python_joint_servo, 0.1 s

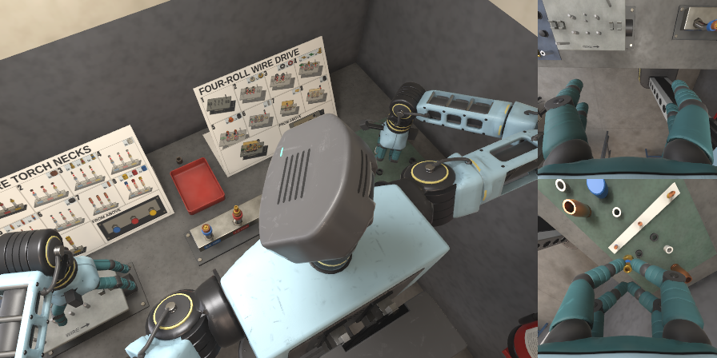R joints 66 106 -85 132 -98 72 -111, 299 -401 150, 1 0 -100, 74 -67 1, 4, tips 19 -9 130, 19 11 130, -19 5 130, -19 -5 130. L joints 63 125 -43 141 -62 92 -66, 244 373 333, 0 0 -100, 0 -100 0, 112, tips 19 66 131, 19 -66 131, -19 -66 131, -19 66 131. Torso joints 782. Base. Camera -88 165 1079, 45 -23 -86, -49 -87 -2
right.servo_j([1.158, 1.848, -1.490, 2.299, -1.707, 1.255, -1.933])
right.gripper.move(0.004)
right.move_thumb(0.019, -0.009, 0.130)
right.move_index(0.019, 0.011, 0.130)
right.move_middle(-0.019, 0.005, 0.130)
right.move_ring(-0.019, -0.005, 0.130)
left.servo_j([1.091, 2.174, -0.750, 2.469, -1.082, 1.610, -1.156])
left.gripper.move(0.112)
left.move_thumb(0.019, 0.066, 0.131)
left.move_index(0.019, -0.066, 0.131)
left.move_middle(-0.019, -0.066, 0.131)
left.move_ring(-0.019, 0.066, 0.131)
torso.move(0.782)
base.move(0.000, 0.000, 0.000)

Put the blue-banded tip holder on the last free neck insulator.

right.servo_j([1.163, 1.719, -1.427, 2.403, -1.730, 1.347, -1.923])
right.gripper.move(0.000)
right.move_thumb(0.019, 0.003, 0.124)
right.move_index(0.019, -0.010, 0.119)
right.move_middle(-0.019, -0.014, 0.119)
right.move_ring(-0.019, 0.015, 0.118)
